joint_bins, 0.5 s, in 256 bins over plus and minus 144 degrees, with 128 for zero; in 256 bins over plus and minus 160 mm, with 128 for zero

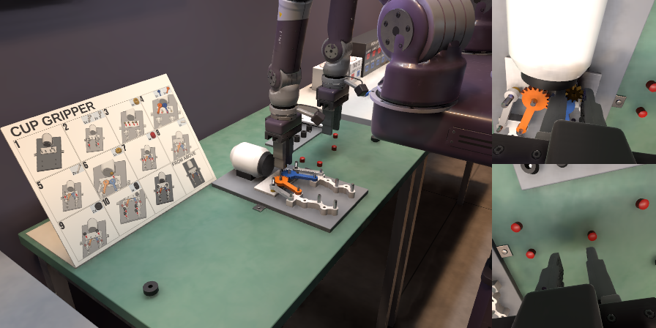R joints -3 36 42 98 1 4 2, 374 -175 82, 0 0 -100, 0 -100 0, 32. L joints -25 47 36 83 0 13 25, 399 33 58, -1 0 -100, 0 -100 0, 21. Torso joints 924. Base. Camera -127 858 571, 54 -69 -47, -79 -61 -2

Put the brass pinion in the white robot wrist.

128 128 128 128 128 128 128 86 128 128 128 128 128 128 128 0 128 128 128 128
